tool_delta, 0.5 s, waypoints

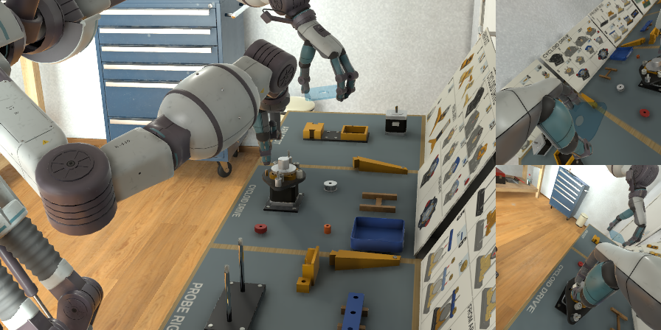R 20 569 1477, -1 100 -1, 14 1 99, 1, tips 22 44 152, 24 74 154, 9 56 79. L 170 515 1769, 0 100 0, -79 0 61, 88, tips 22 -4 153, 34 -112 154, 9 -111 154. Base. Camera 691, -1 37 93, 100 4 0

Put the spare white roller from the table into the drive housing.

R502507513499500499499t501504499i501496499m500500501 L500500500500500500485t500474499i499513500m500513498 B500500500
